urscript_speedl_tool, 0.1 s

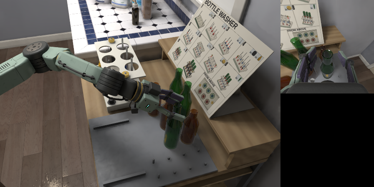R 127 569 508, 87 50 2, 2 0 -100, 66. Base. Camera 1582, 0 70 71, 100 -1 0

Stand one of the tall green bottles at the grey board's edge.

speedl(in_tool([0.000, 0.000, 0.000, 0.00, 0.00, 0.00]), a=5)
rq_move(200)
set_base([0.000, 0.000, 0.00])
